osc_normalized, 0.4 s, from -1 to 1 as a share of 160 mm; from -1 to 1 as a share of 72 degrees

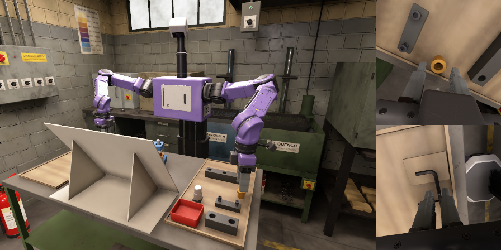R 406 -293 49, 0 -1 -100, -100 -8 0, 15. L 531 485 63, 0 0 -100, -93 -38 0, 42. Base. Camera 1122 577 453, -85 -43 -30, -45 89 -1

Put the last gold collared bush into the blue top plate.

[0.000, 0.000, 0.000, 0.000, 0.000, 0.000, 0.69, -0.002, -0.002, -0.095, 0.000, 0.000, 0.000, 0.12, 0.000, 0.000, 0.000]
